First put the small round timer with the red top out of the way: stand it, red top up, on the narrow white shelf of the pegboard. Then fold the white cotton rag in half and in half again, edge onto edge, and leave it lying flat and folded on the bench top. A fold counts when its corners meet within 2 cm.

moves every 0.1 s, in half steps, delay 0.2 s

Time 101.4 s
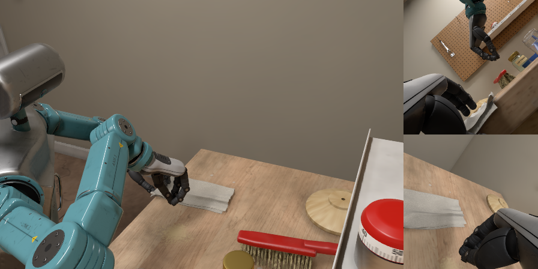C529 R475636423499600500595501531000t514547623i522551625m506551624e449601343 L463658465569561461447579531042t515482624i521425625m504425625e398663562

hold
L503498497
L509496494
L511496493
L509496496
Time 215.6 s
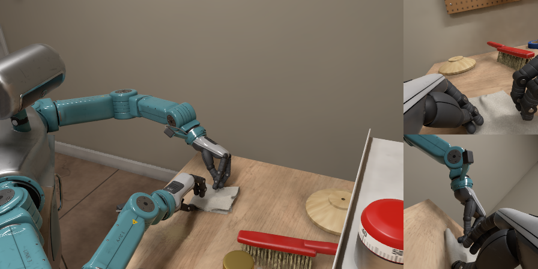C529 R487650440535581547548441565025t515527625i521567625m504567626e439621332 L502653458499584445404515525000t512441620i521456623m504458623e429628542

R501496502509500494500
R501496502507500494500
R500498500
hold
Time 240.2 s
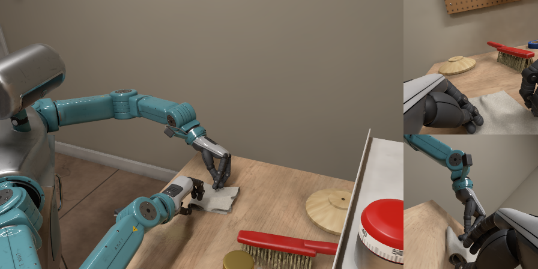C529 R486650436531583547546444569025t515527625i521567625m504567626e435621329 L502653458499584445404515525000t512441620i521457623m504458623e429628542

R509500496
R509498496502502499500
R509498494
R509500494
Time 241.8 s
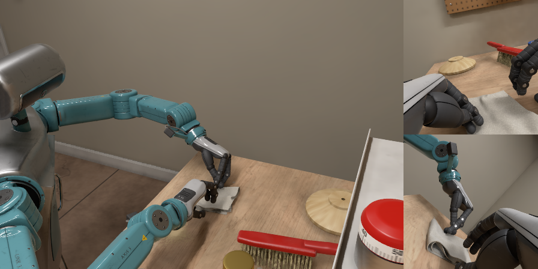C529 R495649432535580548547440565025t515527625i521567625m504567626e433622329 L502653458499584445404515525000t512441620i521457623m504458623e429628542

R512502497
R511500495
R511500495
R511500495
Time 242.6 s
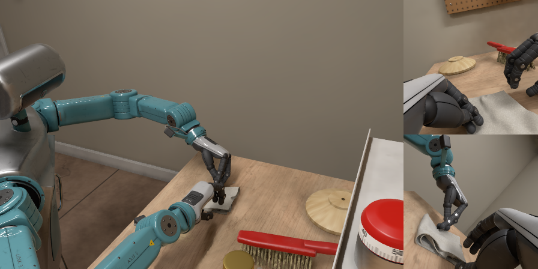C529 R499649430536579550547438564025t515527625i521567625m504567626e434622329 L502653458499584445404515525000t512441620i521457623m504458623e429628542

R512500499
R512500499
R512502497
R512502497
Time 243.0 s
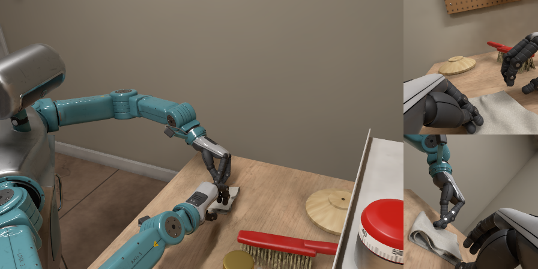C529 R502650430537578550547438563025t515527625i521567625m504567626e435622329 L502653458499584445404515525000t512441620i521457623m504458623e429628542

R512500497501502498500
R510500497 Li497519489
R506502498
R504500499
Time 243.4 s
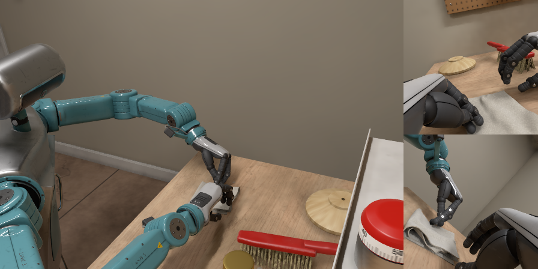C529 R504650429538578550547437562025t515527625i521567625m504567626e436622330 L502653458499584445404515525000t512441620i521457623m504458623e429628542

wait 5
Li497521488
hold
hold
hold
hold
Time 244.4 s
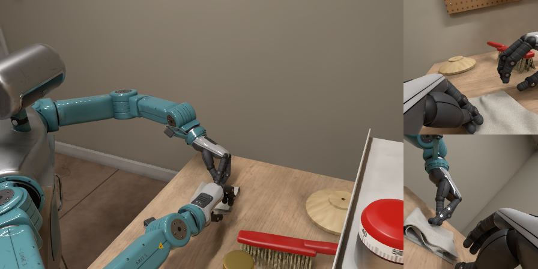C529 R505650429538578550547437562025t515527625i521567625m504567626e436622330 L502653458499584445404515525000t512441620i521456623m504458623e429628542

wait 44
L500500500
L500494500
L498488499
L498482499
L497478497
L492480494501500498500
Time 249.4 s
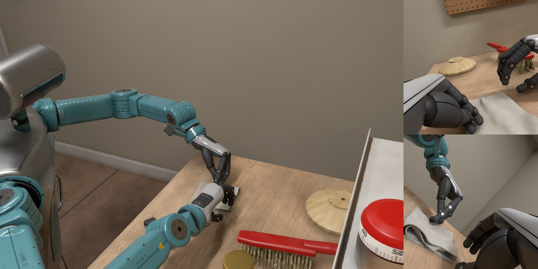C529 R505650429538578550547437562025t515527625i521567625m504567626e436622330 L502652457499584445404515525000t512441620i521456623m504458623e429627542

L485482489502500493500
L478486487504500491500
L472488480506500490500t503516505i500494502m500492503
L467492476506500490500
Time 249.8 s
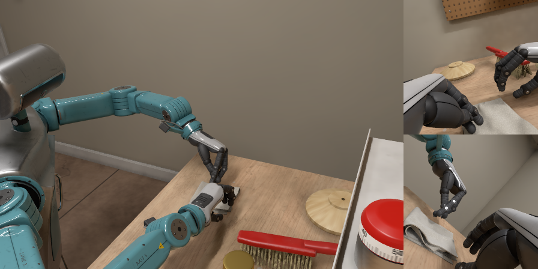C529 R505650429538578550547437562025t515527625i521567625m504567626e436622330 L500647456502584447405518525000t512441620i521456623m504458623e429625543

L464494474504500491500
L466496474504500491500t502508503i499501499m500495502e500492500
L468498471506500490500t503501500i499506497m500497501
L470502471504500491500t503497499i499507497m500498501
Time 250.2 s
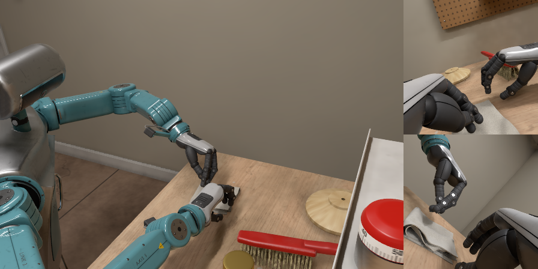C529 R505650429538578550547437562025t515527625i521567625m504567626e436622330 L493646451508586449406524525000t513443619i521453624m504457622e428623544

L474506474504500493500t504491495i498511495m500501500
L477510477505500495500i498510495
L480512480503500495500t503497499i498505498m500498501
L486510485501500496500t503500500i498503498
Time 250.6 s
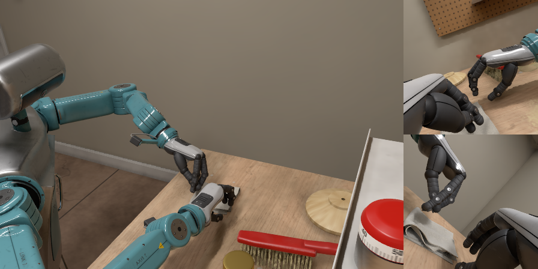C529 R505650429538578550547437562025t515527625i521567625m504567626e436622330 L487646446514587453408529526000t513442619i522457623m504457622e429623542

L489506488501500496500
Lt504498499i499507497
L497502497t505490495i499511495m500501500
hold
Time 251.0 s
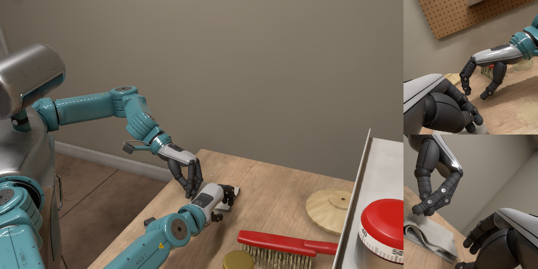C529 R505650429538578550547437562025t515527625i521567625m504567626e436622330 L484648442517587454409531526000t513442618i521456623m504457621e430625541

Lt504496498i499507496m500499501
Lt504499500i500504498m500497502
Lt505498499i500505497m500498502
Lt505493497i499508496m500499501
Lt504493496
hold
Lt504494497i499507497
Lt505492496i499508496m501500500
Lt504494496i498507496
Lt504494497
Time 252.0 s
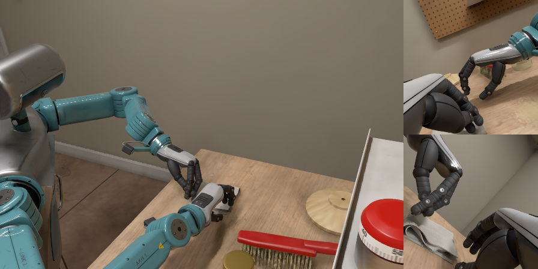C529 R505650429538578550547437562025t515527625i521567625m504567626e436622330 L484648442517587454409531526000t513441618i521457623m504457621e430625540

Lt506485491i500513492m500501500
Lt507481488i500515491m500502499
L501502498i499514492
L505506495t507483489m500502500
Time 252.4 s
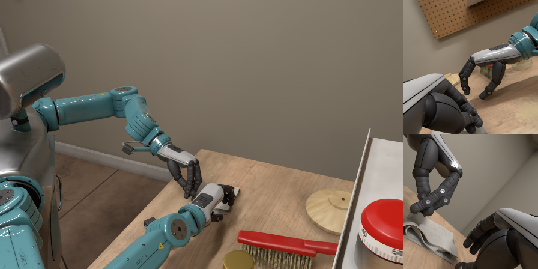C529 R505650429538578550547437562025t515527625i521567625m504567626e436622330 L484648442517587454409531526000t512441618i520459621m505459620e430625540

L506510492t506485491i499512493
L507512494t506489494i499509495m500500501
L507514496t505494497i499506497m500499501
L508514498m500498501
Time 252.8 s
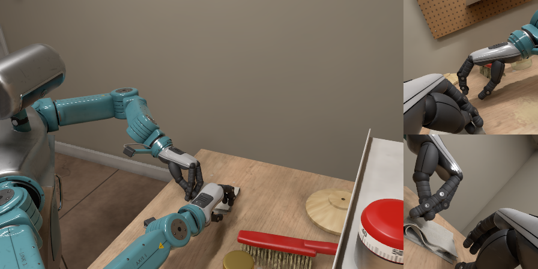C529 R505650429538578550547437562025t515527625i521567625m504567626e436622330 L485650441517587454409531526000t512440617i520459621m504459620e430626539

L506512498t507481490i497518490m501506498
L502510499t506480490i497518490
L500508500t506480489
Lt506479488i496520488m501506497
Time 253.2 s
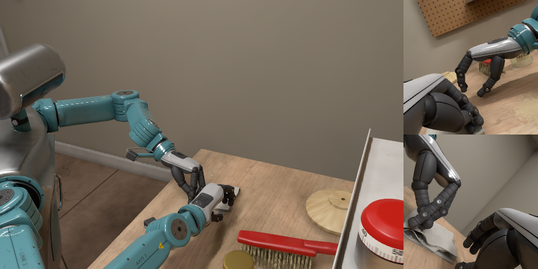C529 R505650429538578550547437562025t515527625i521567625m504567626e436622330 L486652441517587454409531526000t513440618i521457623m504459621e431627538

L500504500
L500504500
L500504500t507479487
L500504500
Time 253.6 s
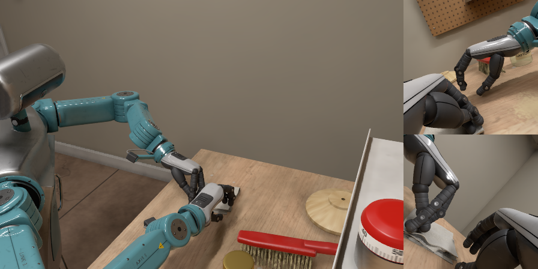C529 R505650429538578550547437562025t515527625i521567625m504567626e436622330 L486653441517587453409532526000t512440619i521456623m504459621e431628538

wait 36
R501500502
R502502506
R502502508
R503502510
R501502512 L500504500
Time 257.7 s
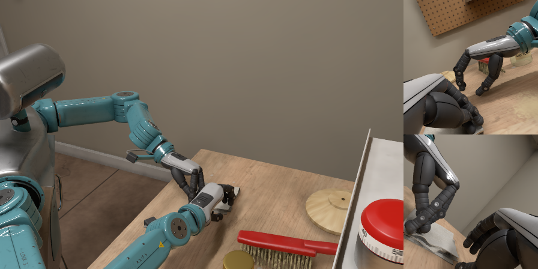C529 R505650430538578550547437562025t515527625i521567625m504567626e436622330 L486653441517587453409532526000t512440619i521457623m504459621e430628538

R501504512
R501504512
R503506512
R504504514
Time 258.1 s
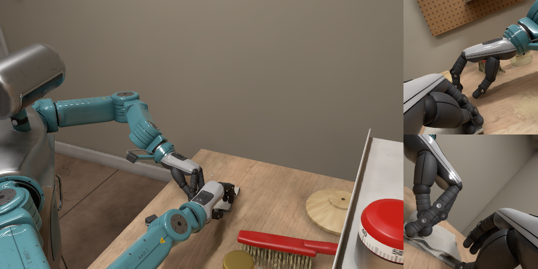C529 R505650432538578550547437562025t515527625i521567625m504567626e438622331 L486653441517587453409532526000t512440619i521457623m504459621e430629538

R505502513
R504500509
R504500507
R504498507
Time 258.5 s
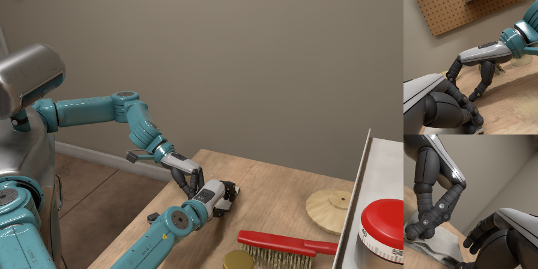C529 R506651435538578550547437562025t515527625i521567625m504567626e441623333 L486653441517587453409532526000t512440619i521457623m504459621e430629538

R506496509
R506496509
R504498507
R503498505
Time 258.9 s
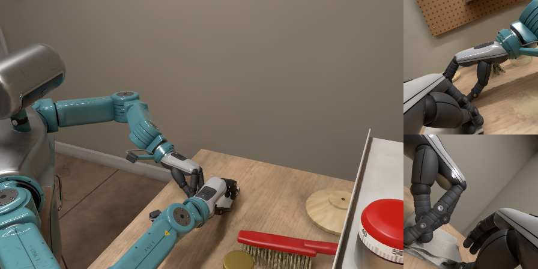C529 R507651436538578550547437562025t515527625i521567625m504567626e442623334 L486653441517587453409532526000t512440619i521457623m504459621e430629538

hold
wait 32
R501502502
R499502504
R500502506
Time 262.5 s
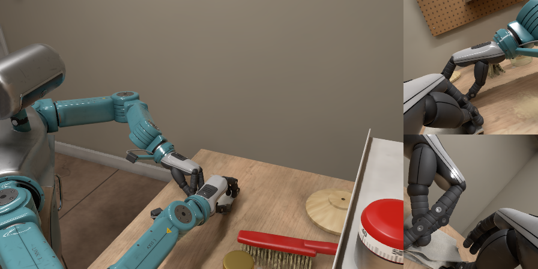C529 R507650437538578550547437562025t515527625i521567625m504567626e443622335 L486653441517587453409532526000t512440619i521457623m504459621e430629538

R500502506
R502502506
R502500506
R503500505
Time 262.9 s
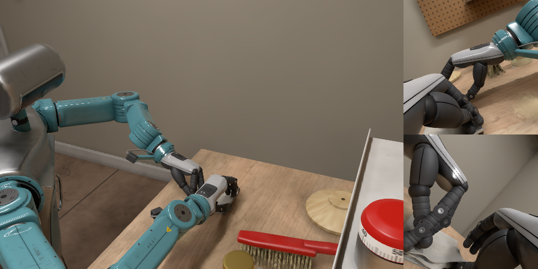C529 R507650438538578550547437562025t515527625i521567625m504567626e444623336 L486653441517587453409532526000t512440619i521457623m504459621e430629538

hold
hold
hold
hold
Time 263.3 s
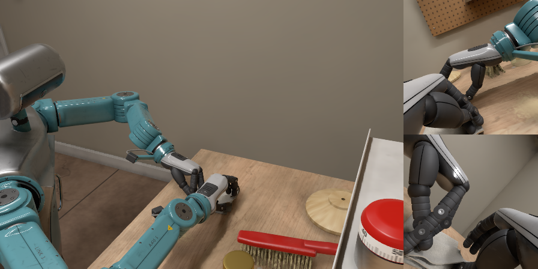C529 R508650439538578550547437562025t515527625i521567625m504567626e445623336 L486653441517587453409532526000t512440619i521457623m504459621e430629538

R500500500
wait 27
R501500502
R501500504502498499500
R501498504502496499500
R501496504503494497500
R501496504505494497500
R501496502505494497500
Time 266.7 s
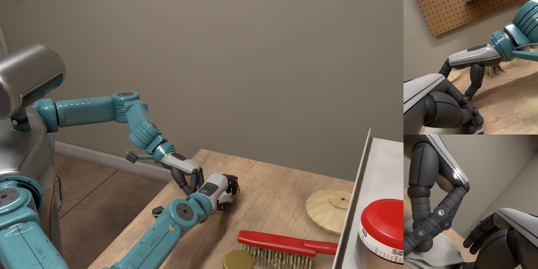C529 R508650440538577552545436562025t515527625i521567625m504567626e445623336 L486653441517587453409532526000t512440619i521457623m504459621e430629538

R500492500507494496500
R501492502505494497500
R503496503505494497500
R503496503
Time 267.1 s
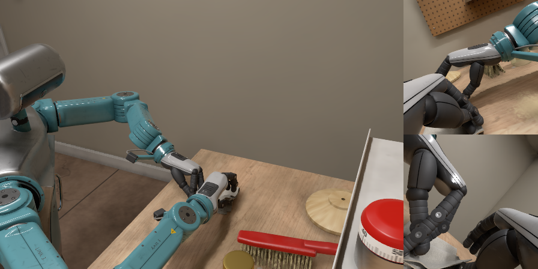C529 R508649441537573557541432561025t515527625i521567625m504567626e445624336 L486653441517587453409532526000t512440619i521457623m504459621e430629538

hold
hold
hold
hold
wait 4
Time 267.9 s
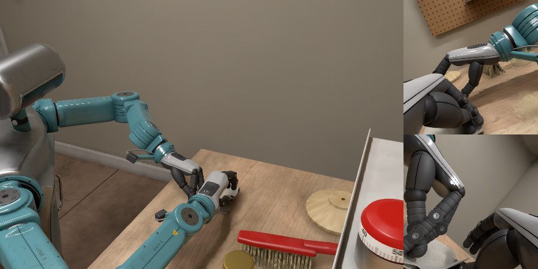C529 R508648441537572559538431561025t515527625i521567625m504567626e445624336 L486653441517587453409532526000t512440619i521457623m504459621e430629538

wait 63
R500504500498500501500
R500508500497502503500
R499508498497504503500
R501506496497506503500
R502504493497506503500
R502504491497504503500
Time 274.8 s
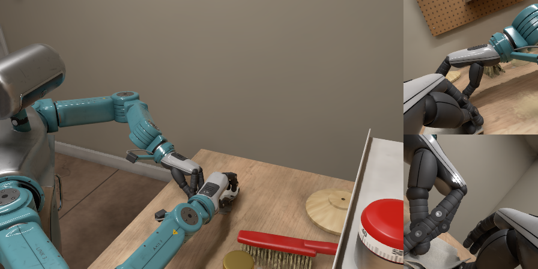C529 R508649441537573557540432562025t515527625i521567625m504567626e445624336 L486653441517587453409532526000t512440619i521457623m504459621e430629538

R500504492496504501500
R500502492496504501500
R499500490497504503500
R499500488495504503500
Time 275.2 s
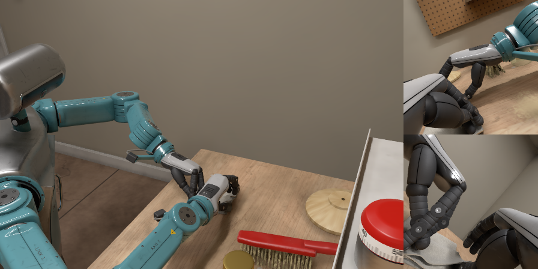C529 R508650439538575554544434562025t515527625i521567625m504567626e445623336 L486653441517587453409532526000t512440619i521457623m504459621e430629538

R499500490497504503500
R499498490
R500498492
R499498496
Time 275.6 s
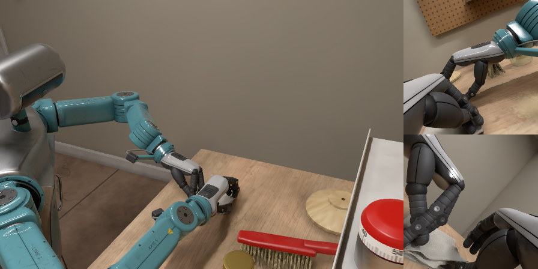C529 R508650437538578550547437562025t515527625i521567625m504567626e443622335 L486653441517587453409532526000t512440619i521457623m504459621e430629538

hold
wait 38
R501500502
R502502508
R503504512
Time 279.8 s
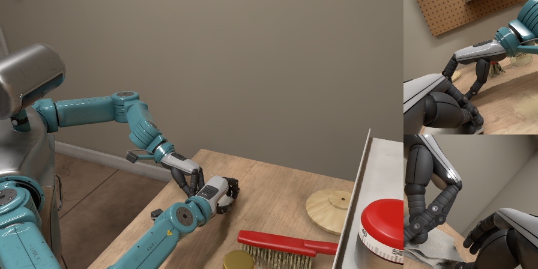C529 R508650436538578550547437562025t515527625i521567625m504567626e442622334 L486653441517587453409532526000t512440619i521457623m504459621e430629538

R505504511
R504504509
R504502507
R501500504
